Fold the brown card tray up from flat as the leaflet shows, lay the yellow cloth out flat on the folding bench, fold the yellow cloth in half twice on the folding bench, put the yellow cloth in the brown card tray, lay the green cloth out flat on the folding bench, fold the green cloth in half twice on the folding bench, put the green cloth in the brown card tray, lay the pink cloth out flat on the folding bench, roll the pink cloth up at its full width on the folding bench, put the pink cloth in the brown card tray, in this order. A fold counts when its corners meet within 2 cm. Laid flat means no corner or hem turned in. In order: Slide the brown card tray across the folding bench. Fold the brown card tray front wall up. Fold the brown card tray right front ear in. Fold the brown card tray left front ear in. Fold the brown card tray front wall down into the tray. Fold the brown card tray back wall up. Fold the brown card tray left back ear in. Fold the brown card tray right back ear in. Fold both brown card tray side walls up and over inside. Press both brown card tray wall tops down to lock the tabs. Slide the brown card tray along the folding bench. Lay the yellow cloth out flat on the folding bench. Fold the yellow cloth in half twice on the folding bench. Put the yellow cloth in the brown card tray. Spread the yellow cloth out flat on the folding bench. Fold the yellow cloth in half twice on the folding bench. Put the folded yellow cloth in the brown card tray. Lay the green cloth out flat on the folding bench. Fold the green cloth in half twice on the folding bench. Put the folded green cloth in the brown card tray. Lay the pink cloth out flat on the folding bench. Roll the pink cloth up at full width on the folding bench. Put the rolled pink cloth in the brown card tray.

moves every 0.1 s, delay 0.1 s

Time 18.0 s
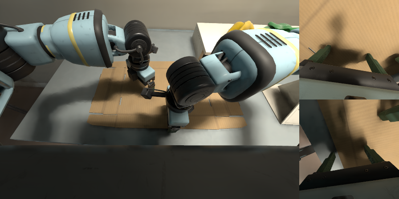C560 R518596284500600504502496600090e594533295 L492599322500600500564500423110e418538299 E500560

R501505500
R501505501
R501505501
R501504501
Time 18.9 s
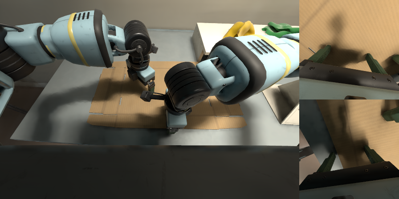C560 R518599284500600503502497600090e594535296 L492599322500600500564500423110e418538299 E500560

R500502501
R500502502500500500497
hold
R500502502501500500497
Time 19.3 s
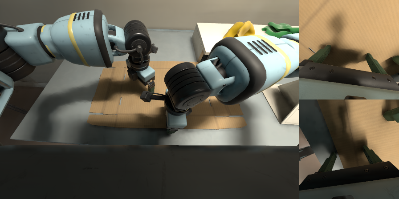C560 R518599284500600503502497600083e594535296 L492599322500600500564500423110e418538299 E500560

hold
R500502502501500500497
hold
R500502502501500500497
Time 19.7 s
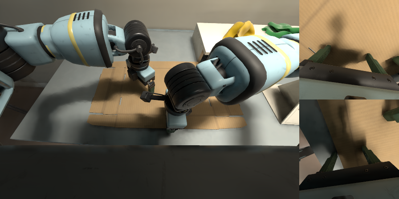C560 R518599284500600503502497600078e594535296 L492599322500600500564500423110e418538299 E500560

hold
R500502502501500500497
hold
R500502502500500500497
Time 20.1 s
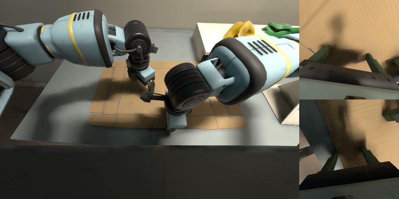C560 R518599284500600503502497600073e593535296 L492599322500600500564500423110e418538299 E500560

hold
R500502501501500500497
hold
R500502502500500500497
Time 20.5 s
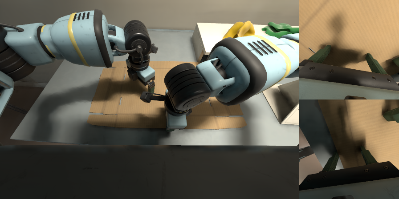C560 R518599284500600504501496600067e593535296 L492599322500600500564500423110e418538299 E500560

hold
R500502503500500500497
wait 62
R501501503
R501500503
R500499503500500500497
R500498503
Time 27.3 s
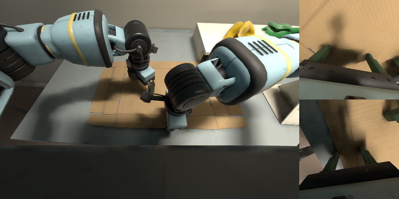C560 R518599284500600503501497600065e594535296 L492599322500600500564500423110e418538299 E500560

R500497504501500500497
R500496504
R500495504501500500497
R500494504
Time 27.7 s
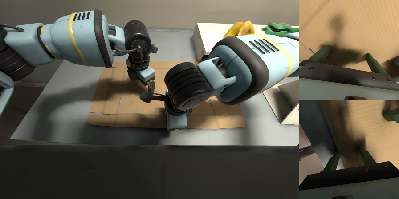C560 R518598283500600503501497600062e593534296 L492599322500600500564500423110e418538299 E500560

R500493505501501500497
R500493505
R500492505501500500497
R500492505
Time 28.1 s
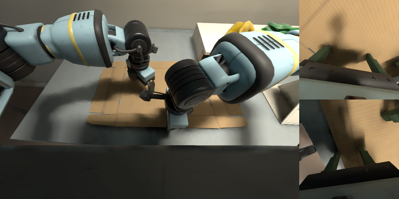C560 R518596283500600503502497600059e593533296 L492599322500600500564500423110e418538299 E500560

R500494505
R500499502500500500497
R500500501
R500500500500500500497
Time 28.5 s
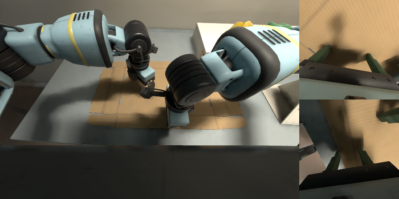C560 R518594284500600504502496600054e594532295 L492599322500600500564500423110e418538299 E500560

hold
R500500501500500500497
hold
R500501501500500500497
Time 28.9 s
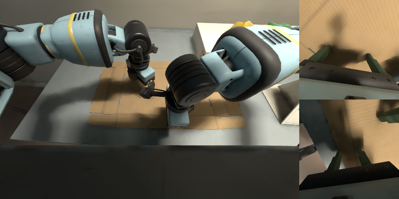C560 R518594284500600504502496600048e594532295 L492599322500600500564500423110e418538299 E500560

hold
R500501501500500500497
R500500501
R500500501500500500497
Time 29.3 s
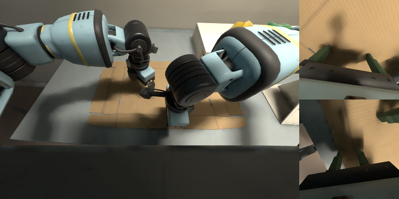C560 R518594284500600504502496600042e594532295 L492599322500600500564500423110e418538299 E500560

hold
R500500500500500500497
hold
R500501501499500500497
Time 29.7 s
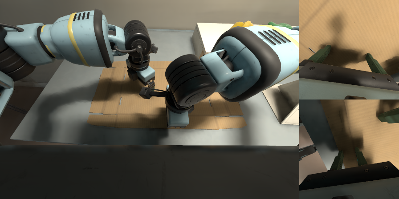C560 R518594284500600504502496600036e594532295 L492599322500600500564500423110e418538299 E500560

hold
R501500501500500500497
hold
R500500501500500500497
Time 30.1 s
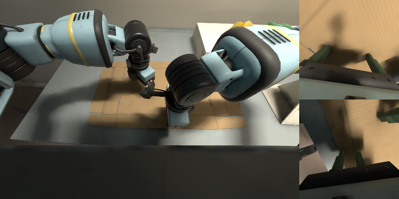C560 R518594284500600504502496600030e594532295 L492599322500600500564500423110e418538299 E500560

hold
R500501501500500500497
hold
R500501500500500500497
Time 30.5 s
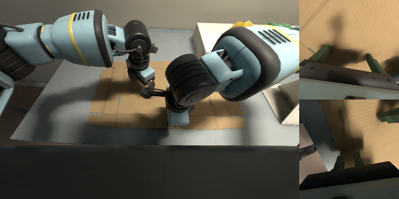C560 R518594284500600504502496600024e594532295 L492599322500600500564500423110e418538299 E500560

hold
R500500501500500500497
hold
R500500501500500500497
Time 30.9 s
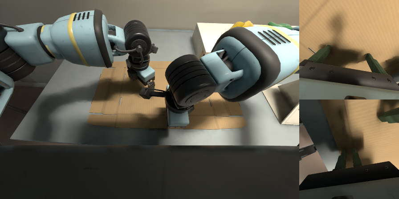C560 R518594284500600504502496600018e594532295 L492599322500600500564500423110e418538299 E500560

hold
R500501501500500500497
hold
R500500501499500500497
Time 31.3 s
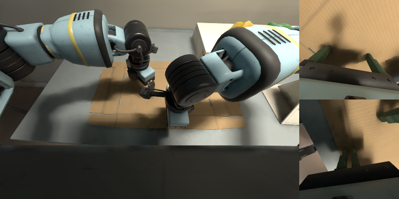C560 R518594284500600504502496600012e594532295 L492599322500600500564500423110e418538299 E500560

hold
R500500501500500500497
hold
R501501501500500500520
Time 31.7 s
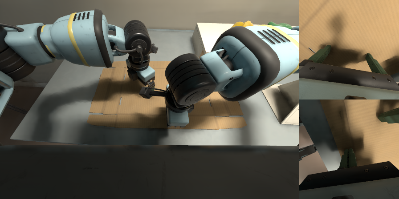C560 R518594284500600504502496600002e594532295 L492599322500600500564500423110e418538299 E500560

R505499502501500500500 L500507499
R508498504502500500524 L500505498
R509497505502501500500 L496504492
R509497504502501500510 L492504486
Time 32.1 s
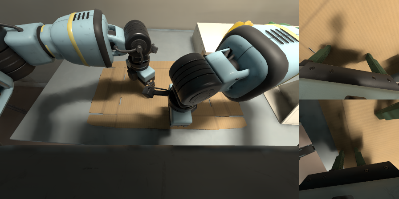C560 R520594285500600506502494600031e595532294 L492599321500600500564500423110e418538299 E500560

R509496503502501500500 L489503481500501500500
R509496503502501500509 L487503478
R509496503502500500500 L486503478
R509496503502500500510 L486503478500501501500
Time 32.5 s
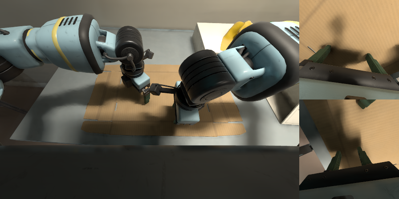C560 R524592287500600509503491600050e600531292 L487599313500600501564500423110e412538297 E500560

R509497504502501500500 L486502478500502501500
R509497504502501500509 L486503478
R510496504502501500500 L486503478
R509496503502500500500e509493494 L487504479499501501500
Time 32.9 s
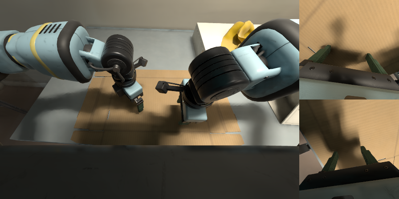C560 R528590288500599512504488599069e604530290 L481599303500600501563500422110e405538295 E500560

R505497502e505494496 L488503481e488499495
R502499501 L489503483e490497495
L493503490500501500500
hold
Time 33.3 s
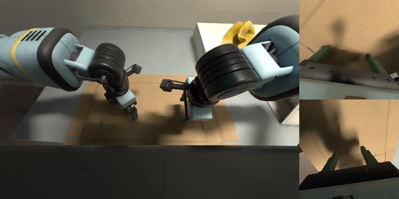C560 R531590289500599513504487599069e607528288 L477599296500600500562500422110e400538293 E500560

hold
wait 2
L499503500 B499500500
L499503502 B498500500
L499503503 B496500500
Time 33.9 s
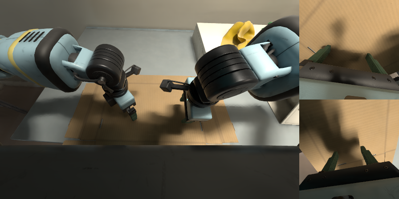C560 R531590289500599513504487599069e607528288 L476599296500600500562500421110e399537292 E500560

L499503505 B495500500
L500503506 B494500500
L500503507 B492500500
L499503509 B491500500
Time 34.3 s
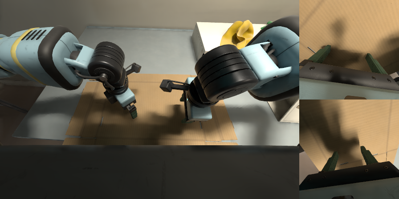C560 R531590289500599513504487599069e607528288 L477599299500600500562500421110e400538293 E500560

L499503510 B490500500
L499503511 B489500500
L500503512 B488500500
L500503513 B487500500
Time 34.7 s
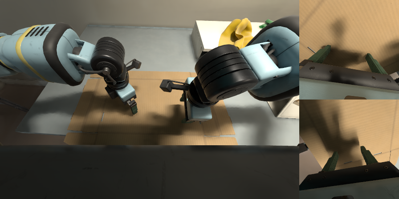C560 R531590289500599513504487599069e607528288 L476599303500600500562500421110e400538293 E500560

L500503514 B486500500
L500503515 B486500500
L500503516 B485500500
L500503517 B484500500
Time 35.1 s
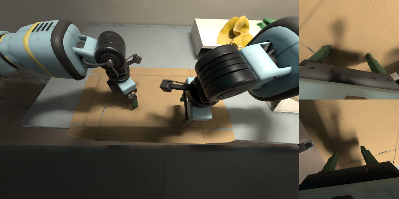C560 R531590289500599513504487599069e607528289 L476599310500600500562500421110e401538294 E500560

L500503517 B484500500
L500503517 B484500500
L500503518 B484500500
L500503518 B484500500
